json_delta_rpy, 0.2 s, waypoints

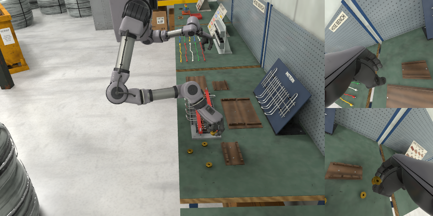R 360 -439 194, 0 -1 -100, 87 -50 0, 23, tips 15 27 124, 22 66 125, 5 64 125, -12 43 56, -28 40 51. L 420 441 262, 1 0 -100, -87 -50 -1, 28, tips 15 -25 125, 22 -68 126, 5 -68 126, -11 -40 66, -27 -37 59. Base. Camera 215 -1453 955, -6 85 -52, 100 3 -7

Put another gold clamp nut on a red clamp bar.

{"right": {"position": {"x": -0.4, "y": -0.4, "z": 0.1}, "grip": 0.08, "thumb": {"thumb_x": 1.2, "thumb_y": 13.6, "thumb_z": -3.8}, "index": {"index_x": -1.0, "index_y": -7.2, "index_z": -2.1}, "middle": {"middle_x": 0.0, "middle_y": -5.7, "middle_z": -2.0}, "ring": {"ring_x": 0.2, "ring_y": -0.4, "ring_z": 0.2}, "little": {"little_x": 0.4, "little_y": -0.5, "little_z": 0.3}}, "left": {"position": {"x": -0.2, "y": -0.4, "z": -0.1}, "thumb": {"thumb_x": 0.1, "thumb_y": 0.2, "thumb_z": 0.0}, "index": {"index_x": -0.3, "index_y": 0.1, "index_z": 0.0}, "middle": {"middle_x": 0.0, "middle_y": 0.1, "middle_z": 0.0}, "ring": {"ring_x": 0.0, "ring_y": 0.0, "ring_z": 0.2}, "little": {"little_x": -0.4, "little_y": -0.5, "little_z": 0.2}}, "base": {"forward": -4.3, "left": -9.2, "turn_left": -1.8}}
